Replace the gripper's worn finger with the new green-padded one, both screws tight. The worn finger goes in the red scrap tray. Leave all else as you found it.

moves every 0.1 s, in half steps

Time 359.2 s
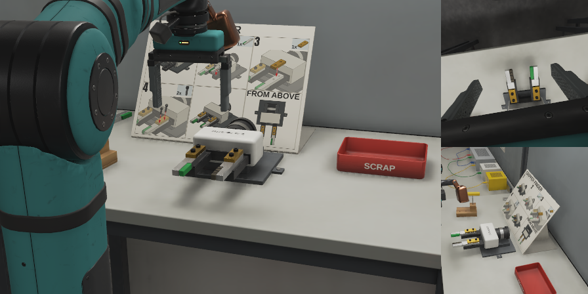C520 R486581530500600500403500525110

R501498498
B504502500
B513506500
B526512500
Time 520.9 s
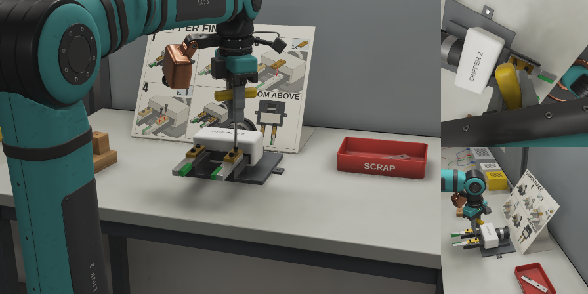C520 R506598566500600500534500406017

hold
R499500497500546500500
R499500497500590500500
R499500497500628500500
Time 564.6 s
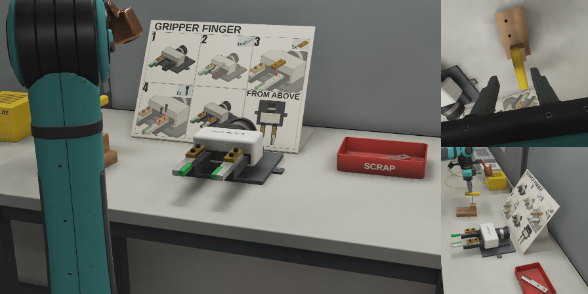C520 R431589598508599514411500547054

R525434422583498457500
R524438417588498455504
R523442421586496456500
R518450430575496463500
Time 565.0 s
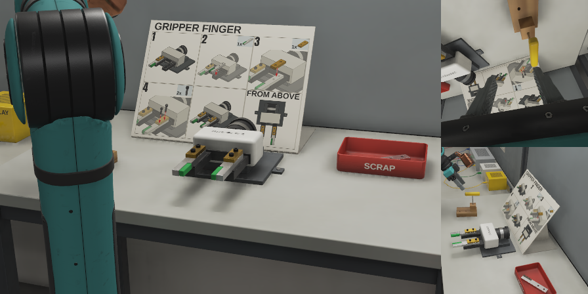C520 R435580586529579555411501546058

R511464445557496472500
R506476462540498481500
R503488478
hold
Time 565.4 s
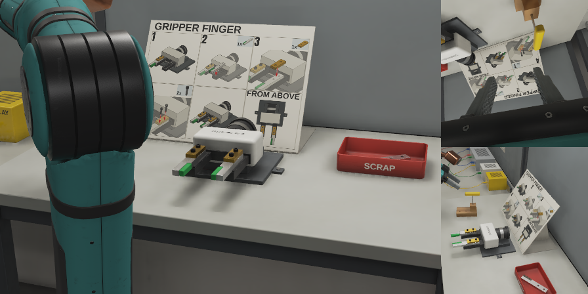C520 R437576580536562570411500545058

hold
hold
hold
hold
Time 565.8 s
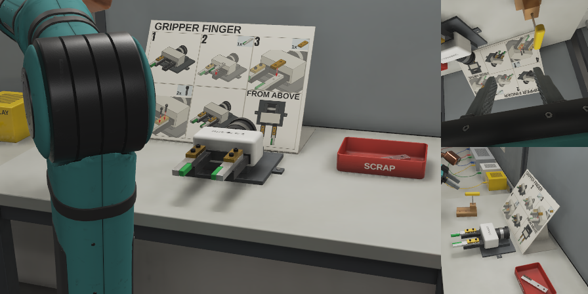C520 R437576580536561571411500545058

hold
hold
hold
hold
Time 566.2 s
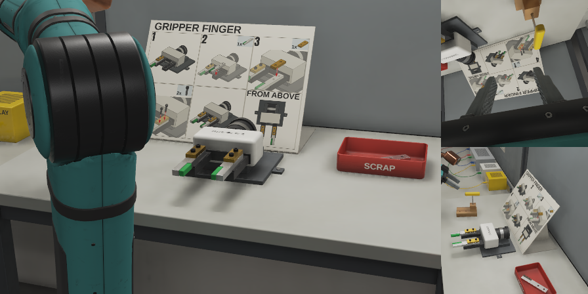C520 R437576580536561571411500545058

done
